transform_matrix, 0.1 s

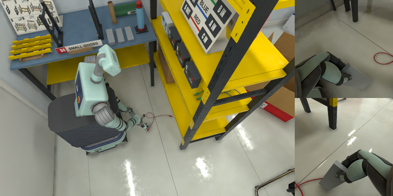R 459 -120 163, 40 38 -84, 12 -93 -36, 9, tips 14 28 105, 18 49 105, 4 49 104. L 350 75 164, 30 -37 -88, -13 -93 35, 9, tips 13 -28 104, 17 -49 105, 3 -49 105. Base. Camera 332 -754 1829, 12 49 -86, 95 -32 -5
right matrix: 0.910 0.120 0.397 0.459 -0.042 -0.925 0.377 -0.120 0.413 -0.360 -0.837 0.163; gripper: 0.009; thumb: 0.014 0.028 0.105; index: 0.018 0.049 0.105; middle: 0.004 0.049 0.104
left matrix: 0.947 -0.128 0.295 0.350 -0.009 -0.928 -0.373 0.075 0.321 0.350 -0.880 0.164; gripper: 0.009; thumb: 0.013 -0.028 0.104; index: 0.017 -0.049 0.105; middle: 0.003 -0.049 0.105
base: 0.000 0.000 0.000

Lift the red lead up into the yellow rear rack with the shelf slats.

right matrix: 0.909 0.121 0.398 0.459 -0.042 -0.925 0.377 -0.120 0.414 -0.360 -0.836 0.167; gripper: 0.000; thumb: 0.015 0.046 0.098; index: 0.018 0.038 0.101; middle: 0.004 0.044 0.102
left matrix: 0.947 -0.128 0.295 0.351 -0.009 -0.928 -0.373 0.075 0.321 0.351 -0.880 0.169; gripper: 0.000; thumb: 0.015 -0.048 0.096; index: 0.017 -0.038 0.101; middle: 0.004 -0.043 0.102
